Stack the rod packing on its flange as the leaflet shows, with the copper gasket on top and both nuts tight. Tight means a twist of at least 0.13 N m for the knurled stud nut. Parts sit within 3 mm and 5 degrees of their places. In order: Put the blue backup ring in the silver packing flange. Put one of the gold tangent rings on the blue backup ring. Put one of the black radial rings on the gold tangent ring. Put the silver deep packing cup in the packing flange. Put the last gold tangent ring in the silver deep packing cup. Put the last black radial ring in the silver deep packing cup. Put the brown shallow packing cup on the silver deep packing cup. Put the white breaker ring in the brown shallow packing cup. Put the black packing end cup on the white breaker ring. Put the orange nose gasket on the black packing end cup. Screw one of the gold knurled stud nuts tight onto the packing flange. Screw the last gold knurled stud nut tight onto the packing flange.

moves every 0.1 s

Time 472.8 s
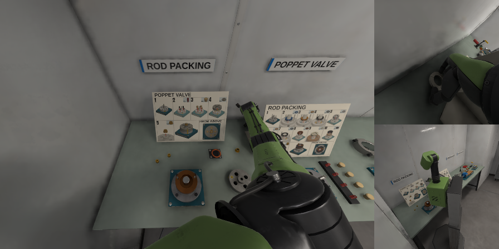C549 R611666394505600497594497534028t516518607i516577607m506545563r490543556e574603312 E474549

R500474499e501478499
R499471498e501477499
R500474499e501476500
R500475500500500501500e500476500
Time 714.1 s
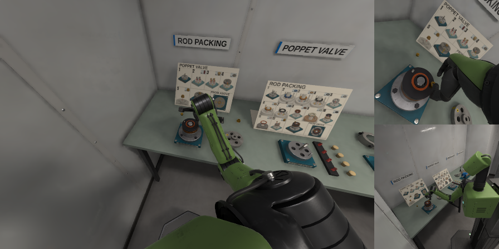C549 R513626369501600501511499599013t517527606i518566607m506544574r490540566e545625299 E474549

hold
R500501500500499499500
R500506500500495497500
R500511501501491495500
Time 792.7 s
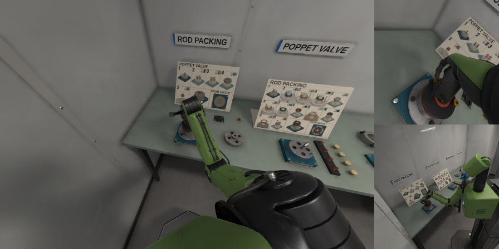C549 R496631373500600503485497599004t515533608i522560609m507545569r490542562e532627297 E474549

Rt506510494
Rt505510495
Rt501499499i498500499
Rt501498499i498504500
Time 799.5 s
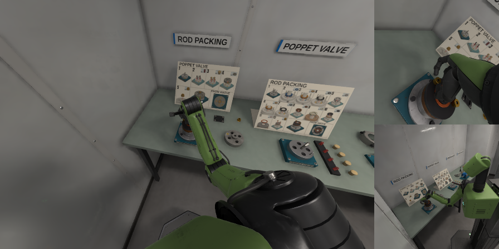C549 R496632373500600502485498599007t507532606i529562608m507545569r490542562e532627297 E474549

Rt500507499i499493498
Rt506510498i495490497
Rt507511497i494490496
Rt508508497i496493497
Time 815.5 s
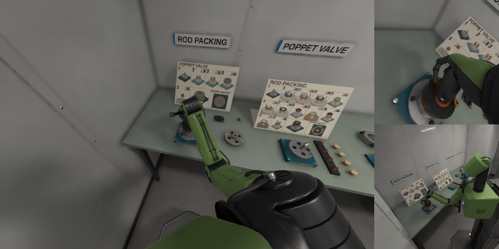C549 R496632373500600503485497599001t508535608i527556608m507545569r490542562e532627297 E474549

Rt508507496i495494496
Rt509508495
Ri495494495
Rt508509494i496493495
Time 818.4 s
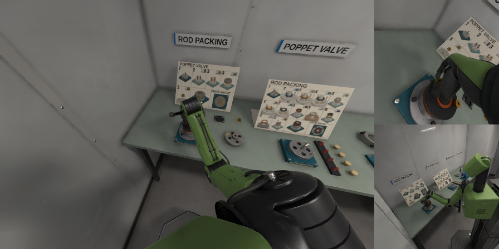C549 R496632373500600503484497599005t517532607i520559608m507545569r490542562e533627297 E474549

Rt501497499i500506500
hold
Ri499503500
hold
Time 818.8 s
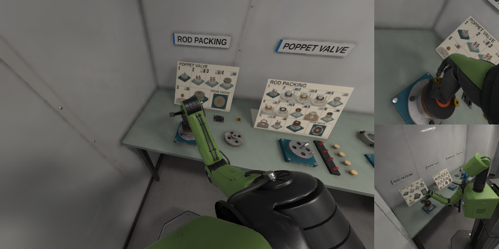C549 R496632373500600502485498599010t518530606i520565608m507545569r490542562e532627297 E474549

hold
hold
Rt500499500i499501500m500499504r500499503
Rm499499505r500499504
Rt499497500i499502500r500499504
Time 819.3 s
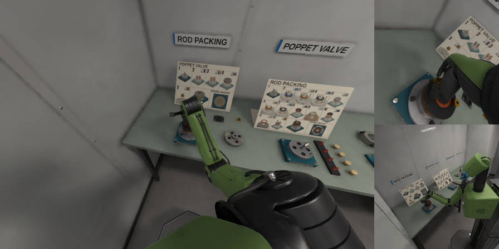C549 R496632373500600502485498599011t518529606i518566608m506544572r490541564e532627297 E474549

R500500500501496498500
R500500499503492495500m500500501
R500500499504490494500
R499500499505490494500
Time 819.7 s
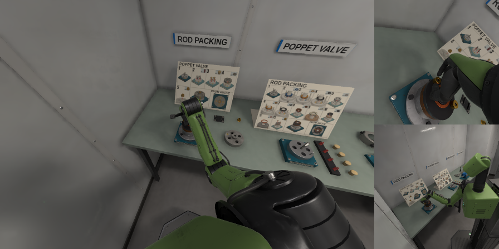C549 R496632373505600506476495597014t517526606i518567608m506544574r490541566e533627296 E474549

R499500500503493496500
hold
R500500500500499499500
R500500500
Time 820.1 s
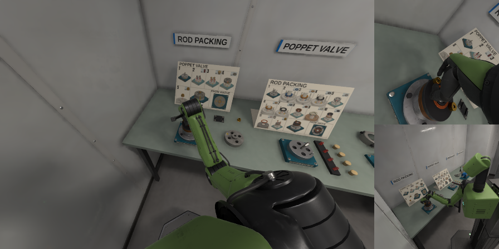C549 R496632373508599509469494595014t517526606i518567608m506544574r490541566e533628296 E474549

hold
Rt500503500i500497500
Rt500505500i500495500
R500501500i500495500
Ri501495500
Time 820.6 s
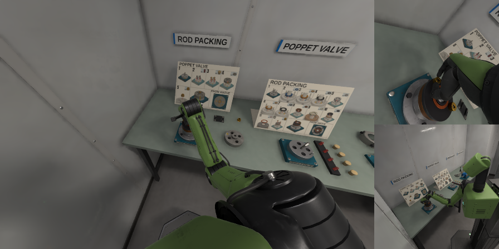C549 R496632373509599509469494595008t517530606i518563608m506544574r490541566e533628296 E474549

Rt501499500i501495500
Rt500496500i500495500
Rt501503498i501495497m500500499r500500499
Rt501511495i502490493m500500497r500500497
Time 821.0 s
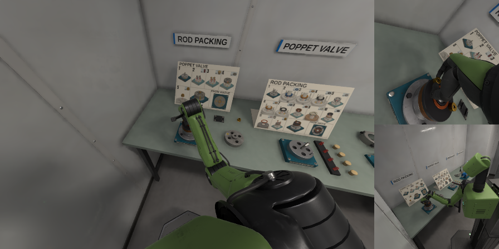C549 R496632373509599509469494595007t517529606i518560608m506543574r490541566e533628295 E474549

Rt502518492i504485490
Rm500500497r500500497
Rt502517492i504483490m500500497r500500497
Rt501512495i503486493m500500497
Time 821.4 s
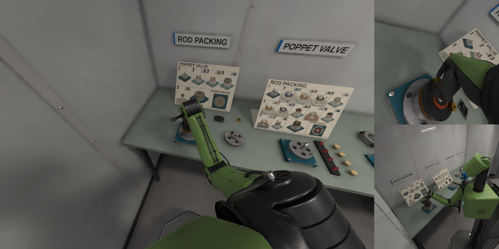C549 R496632373509599509469494595005t518532606i518560608m506544570r490541562e533628296 E474549

Rt501507497i502490495m500500497r500500497
Rm500500497
Rt500508496i501490494m500500497r500501497
Rt501509495i502489493m500500497r500501497
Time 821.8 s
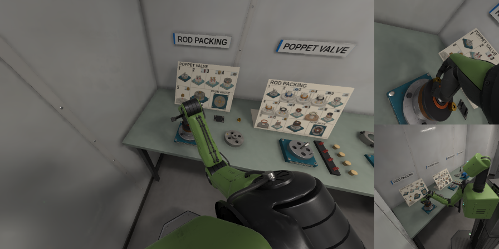C549 R496632373509599509469494595005t518532607i518560608m506544566r490541559e533628296 E474549

Rt501511495i502487493m500500497
Rt501512494i502486492m500501498r500501498
Rt501513493i503485491
Rt502515492i504484490m500501499r500501499
Rt502517490i504482488
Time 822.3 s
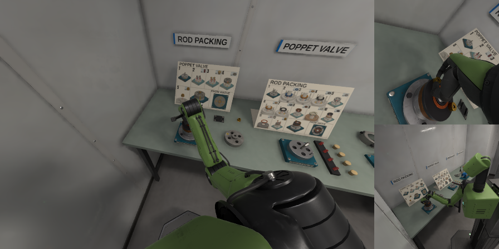C549 R496632373509599509469494595005t518532607i518560609m506545563r490543556e533628296 E474549

Rt501513493i503485491
Rt501509495i503488493r500501499
Rt501511494i502487492
Rt500513493i500485491
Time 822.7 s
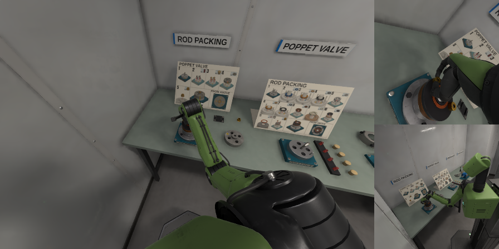C549 R496632373509599509469494595005t518532606i521560609m506545563r490544555e533628296 E474549

Rt501515492i501484490r500500501
Rt501517490i501482488
R500501500500502502500
R501501501499505504500t503516491
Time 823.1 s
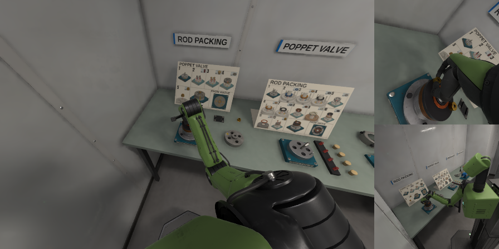C549 R496632373508599509470494595005t517532607i519560609m506545563r490544556e533628296 E474549

R500501500499507505500
R500501500498507505500t502517490
R500501500498507505500t503517490
R500501500498507505500
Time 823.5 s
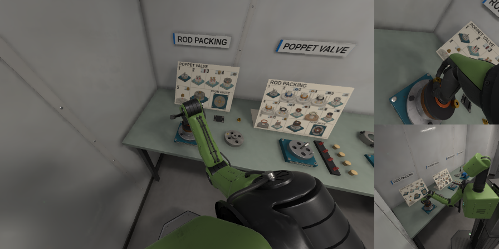C549 R496632373501600506481494598005t516532606i519560609m506545563r490544556e533628296 E474549

R501501500498507504500
R501501500498506503500
R501501500498505503500
R501501500498504503500
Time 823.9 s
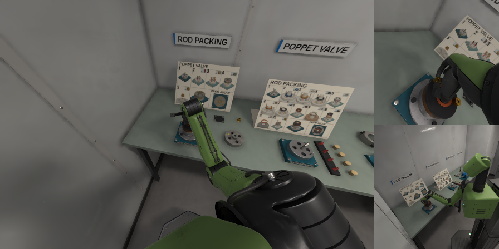C549 R496632373497600504488495599005t516532607i519560609m506545563r490544556e534628296 E474549

R500501500498504502500
R500501500498504502500
hold
hold
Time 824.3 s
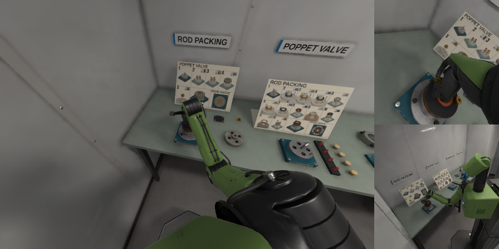C549 R496632373495600502493497600005t516532607i520560608m506545563r490544556e534627296 E474549

R500501499500502501500
R501501499499503502500
R500501499499503502500
R500501500498503502500t505517490
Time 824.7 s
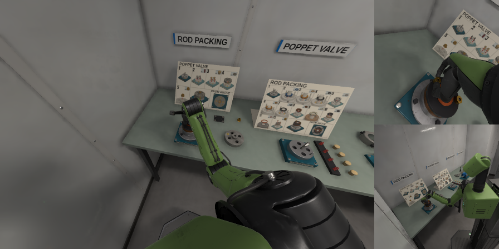C549 R496632373492600502496498600005t516532607i520560608m506545563r490544556e534627296 E474549

hold
hold
R500501499499502501500
R500501499499503501500
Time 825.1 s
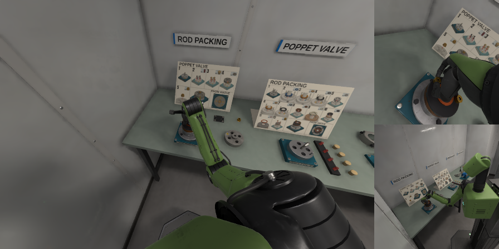C549 R496632373491600501498499600005t516532607i520560608m506545563r490544556e534627297 E474549

R500501499499503502500
R500501499499503502500t506518489i502482489
hold
R500501499499501500500
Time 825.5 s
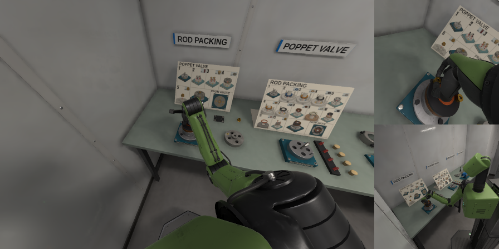C549 R496632373489599501502499600005t516532607i519560608m506545563r490544556e534627296 E474549

hold
hold
R500501499499502501500
R500501499499503501500
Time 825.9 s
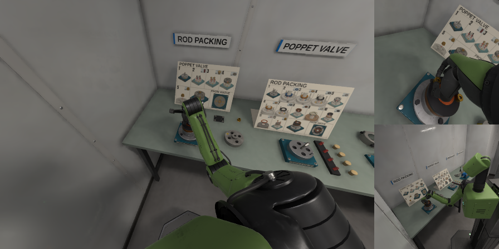C549 R496632373489599500503500600005t517532607i519560608m506545563r490544556e534627297 E474549

R500502499498503502500
R500502499498503501500
hold
hold
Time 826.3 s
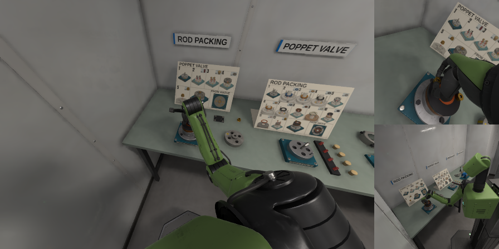C549 R496632373487599499505501600005t517532607i519560608m506545563r490544556e534627297 E474549

R500501499499502501500
R500501499499503502500
R500501499498504502500
R500501499498503501500
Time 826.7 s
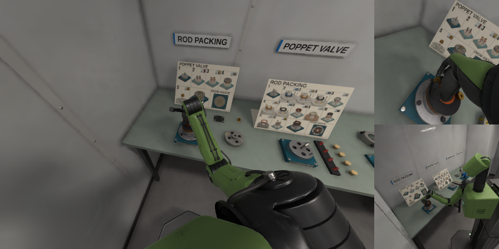C549 R496632373485599499509502600005t517532607i519560608m506545563r490544556e534627297 E474549

R500501499498502501500
hold
hold
R500501499499502501500
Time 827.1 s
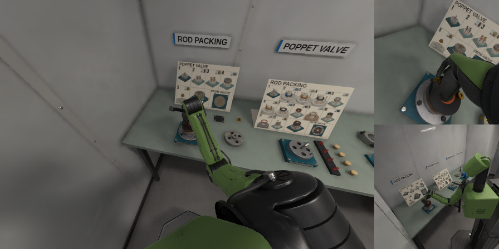C549 R496632373485599498510503599005t517532607i519560608m506545563r490544556e534627297 E474549

R500501499499503501500
R500501499498503501500
R500501499498503501500
Rt506518488i502483490
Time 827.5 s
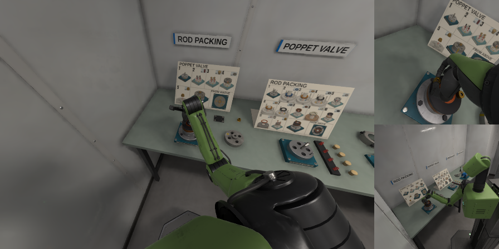C549 R496632373483599498514505599005t517532607i519560608m506545563r490544556e534626298 E474549

hold
hold
hold
R500500500500500500500
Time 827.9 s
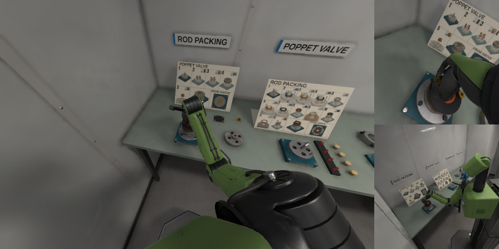C549 R496632373483598498514505599005t520532607i519560608m506545563r490544556e534626298 E474549

hold
hold
hold
Rt502512494i501489494
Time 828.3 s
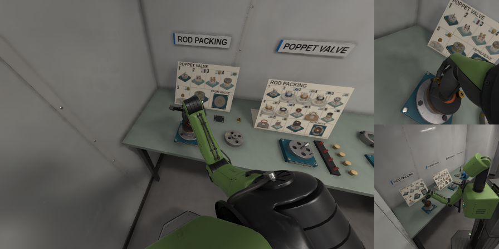C549 R496632373483599498513504599005t520532607i519560608m506545563r490544556e534627298 E474549

Rt500502499i500498499
Rt500499500i500501500
Rt500497500i500503500
Rt500496501i500504500
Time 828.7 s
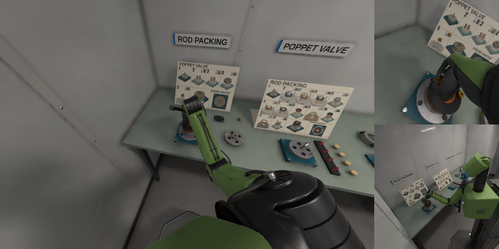C549 R496632373483599498514505599008t520530607i519561608m506545563r490544556e534626298 E474549

Rt499494501i499507500m500499502r500499501
Rt498496500i499505500m500499506r500498505
Rt498499499m500498507r500499505
Rt498501499m500499507r500499505
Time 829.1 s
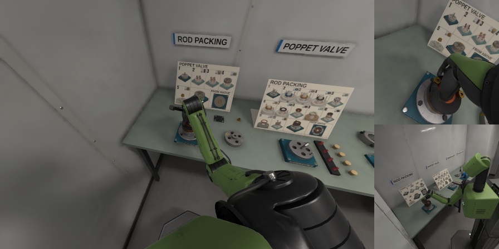C549 R496632373483599498514505599015t518526607i518568608m506543569r490542561e534626298 E474549

Rm500500505r500499505
R500500499500498499500m500501504
R499501499502492496500r500499503
R499501498503487493500
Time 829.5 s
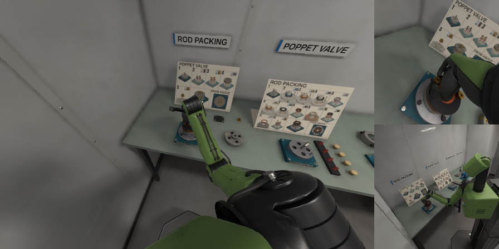C549 R496632373487599498507503600015t518526607i518568608m506544574r490541565e534627297 E474549

R499501498504484491500
R498500499505484491500i499500499
R498500500505484491500
R498499500505484490500
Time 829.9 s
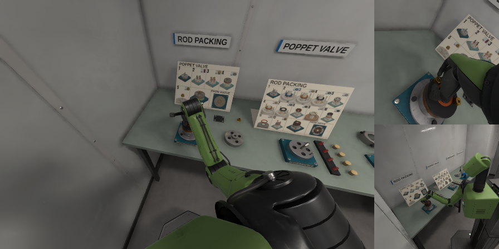C549 R496632373500600503485497599014t518526607i517568607m506544574r490540566e533627296 E474549

R499499500505484490500
R499500501505487492500
R500500501503493495500
hold
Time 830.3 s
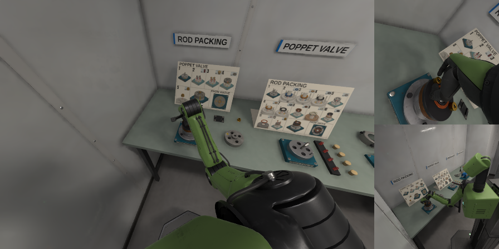C549 R496632373508599509469494595014t518526607i517568607m506544574r490540566e533628295 E474549

hold
R500500500500500500500
Rt500505499i501495500
hold
Rt500504500
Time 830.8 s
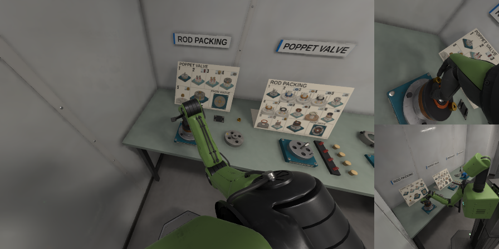C549 R496632373509599509469494595009t518530606i518564607m506544574r490540566e533628295 E474549

Ri500495500
Rt500501500
Rt500497500i500498500
Rt500503498i501496498m500500499r500500499
Rt501511495i502489494m500500497r500500497
Rt502517491i503484490
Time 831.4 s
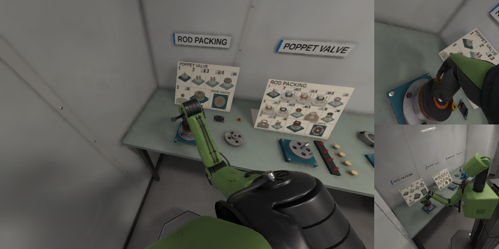C549 R496632373509599509469494595006t518531606i518560607m506544573r490540565e533628295 E474549

Rm500500497r500500497
Rt502516492i503484491m500500497r500500497
Rt501517491i502482490m500500497
Rm500500497r500501497
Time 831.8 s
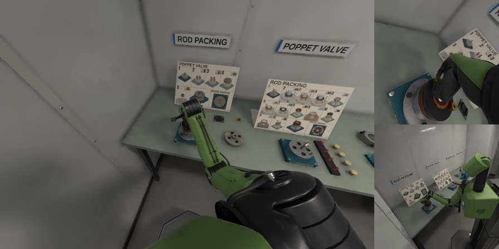C549 R496632373508599509469494595005t518532606i518561608m506544569r490540561e533628295 E474549

Ri504482489m500500497r500501497
Ri504483489m500500497
Rm500500497r500501498
Rr500501498
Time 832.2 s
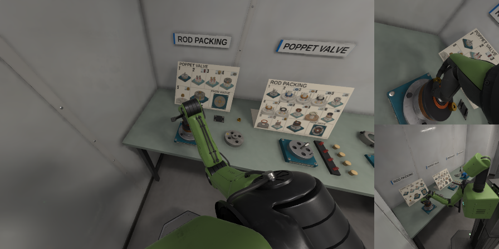C549 R496632373509599509469494595005t517532606i518560608m506544564r490542557e533628295 E474549

Rt502512493i503487492m500501498
Rt501507496i502491495m500501498r500501498
Rt501508496r500501499
hold
hold
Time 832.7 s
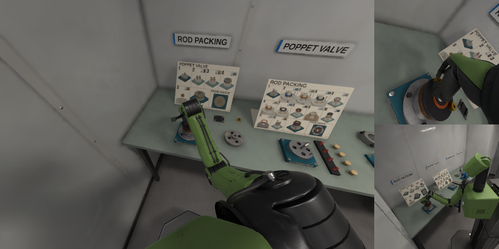C549 R496632373509599509469494595005t518532606i519560608m506545562r490543555e533628295 E474549

Rt501509495i502489494
hold
R499501500500502502500t501510495
R499501500499505504500t501512494i502487493
R500501500498507505500t501514492i502485491
R500501500498507505500t502516492i502484490
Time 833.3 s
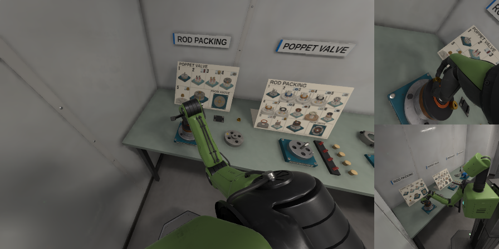C549 R496632373505600508475494597005t518532606i520560608m506545562r490543555e533628295 E474549

R500501499498507505500t502517491i501482489
R501501500498507505500i503482489
R501501500498507504500t505517490
R501501499498506503500
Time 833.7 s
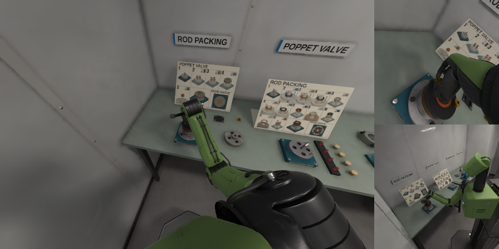C549 R496632373499600505485495599005t515533606i519560608m506545562r490543555e533628296 E474549

R501501499498505503500
R501501499498504502500
R501501499498504502500
R501501500498504502500
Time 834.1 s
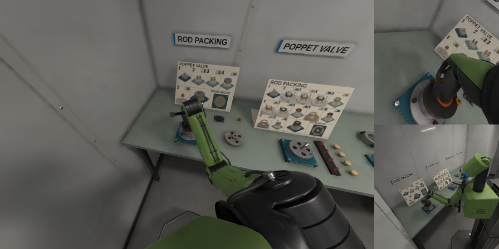C549 R496632373496600503491497599005t515533607i519560608m506545562r490543555e534627296 E474549

R501501499499503502500
hold
hold
R501501499499502501500
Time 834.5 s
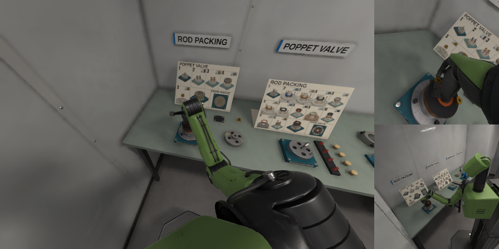C549 R496632373494600503493497600005t515533607i519560608m506545562r490543555e534627296 E474549

R501501500499503501500
R501501499499503502500t504518490i503481489
R501501499499503502500
hold
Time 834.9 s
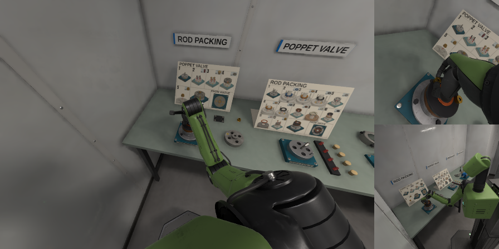C549 R496632373492600502497498600005t516533607i519560608m506545562r490543555e534627296 E474549

R500501499499501500500
hold
hold
hold
R501502499499501501500t504519488
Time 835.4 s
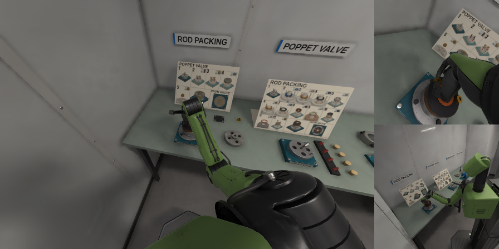C549 R496632373492600501498498600004t516533607i519559608m506545562r490543555e533627296 E474549

R501502499499503501500
R501502499499503502500
R501502499499503501500
R501502499499502501500
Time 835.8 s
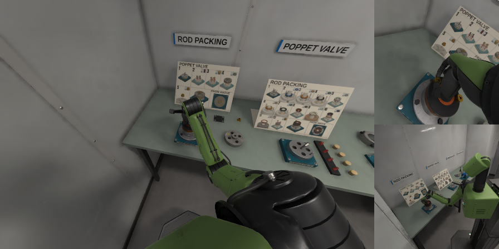C549 R496632373490599501501499600004t515533607i519560608m506545562r490543555e534627297 E474549

hold
hold
hold
R500502499499501501500
R500502499499502501500
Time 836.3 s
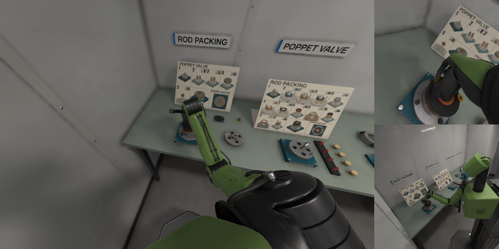C549 R496632373489599501502500600004t516533607i519559608m506545562r490543555e534627297 E474549

R500502499498503502500
R501502498498503501500
R501502498499502501500
hold
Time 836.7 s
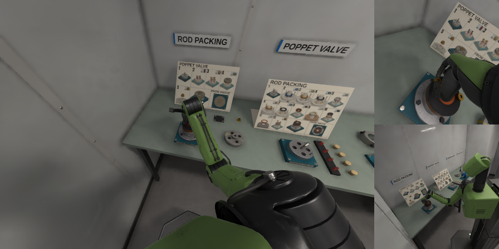C549 R496632373487599499506501600003t515534607i519559608m506545562r490543555e534627297 E474549

hold
R501503499499502501500
R501503499498503501500
R501503499498503501500
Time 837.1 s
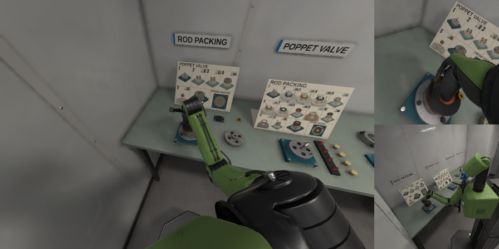C549 R496632373486599499508502600003t515534607i519559608m506545562r490543555e534627297 E474549

R501503499498503501500
hold
hold
R501502499499502501500
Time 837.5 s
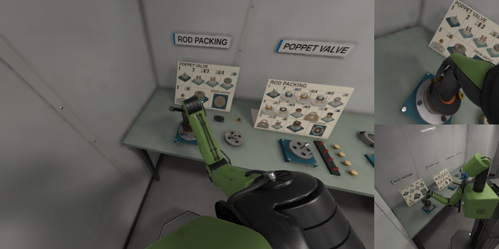C549 R496632373485599498510503599003t515534607i519559608m506545562r490543555e534627298 E474549

R501501499499503501500
R501500499498503501500
R501500499498503501500
hold
